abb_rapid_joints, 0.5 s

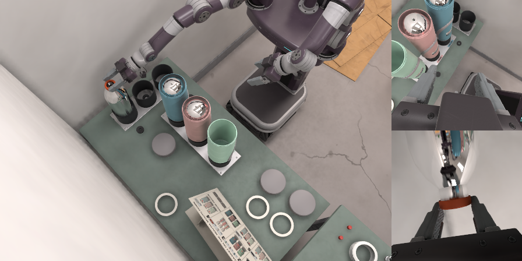R joints 14 83 -10 46 -1 -10 1, 823 -373 337, 92 -22 -33, 23 97 1, 50. L joints 6 9 -6 121 47 54 -103, 425 94 494, 23 -57 -79, -93 -38 0, 72. Torso joints 687. Base. Camera 996 411 1574, -22 -27 -94, -71 70 -4
T_ROB_R: MoveAbsJ [13.6,83.5,-10.4,46.4,-1.0,-10.1,1.3], vmax, fine, tool0;
T_ROB_R: g_MoveTo 49.7;
T_ROB_L: MoveAbsJ [6.0,9.5,-5.9,121.3,47.3,53.6,-102.6], vmax, fine, tool0;
T_ROB_L: g_MoveTo 71.7;
Set_torso [687.4];
Set_base [0.0,0.0,0.0];

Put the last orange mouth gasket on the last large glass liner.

T_ROB_R: MoveAbsJ [13.6,83.5,-10.3,46.5,-1.0,-10.1,1.3], vmax, fine, tool0;
T_ROB_R: g_MoveTo 39.4;
